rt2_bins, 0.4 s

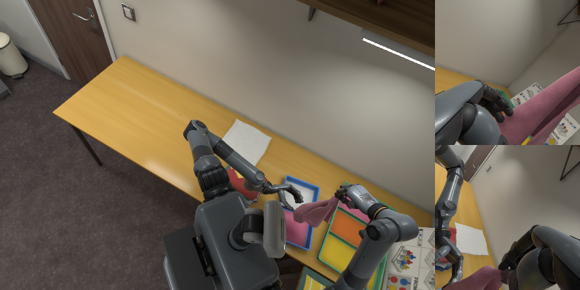R 495 -11 1273, 10 24 -97, 6 97 24, 0, tips 15 46 121, 24 57 125, 6 51 123, -13 49 121. L 439 59 1043, 25 -95 -17, -97 -25 0, 44, tips 17 -16 124, 26 -77 125, 6 -78 125, -15 -78 121. Base. Camera -136 -54 2115, 29 42 -86, 91 -40 11

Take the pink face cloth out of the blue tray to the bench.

0 128 128 128 128 128 128 255 128 128 128 128 128 128 128 128 128 128 128 128 119 109 130 128 128 145 144 128 127 128 128 130 128 128 129 128 128 129 128 128 128 128
